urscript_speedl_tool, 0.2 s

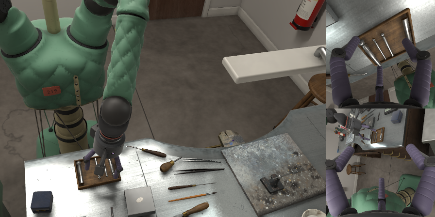R -444 643 611, 75 49 -44, -62 29 -73, 102. L -87 826 504, -14 99 -5, -93 -15 -33, 88. Camera 873, 8 74 67, 99 -11 0

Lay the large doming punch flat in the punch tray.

speedl(in_tool([0.000, 0.003, -0.001, 0.00, 0.00, 0.00]), a=5) # right
rq_move(0) # right
speedl(in_tool([-0.035, 0.155, 0.028, 0.01, -0.01, 0.07]), a=5) # left
rq_move(55) # left
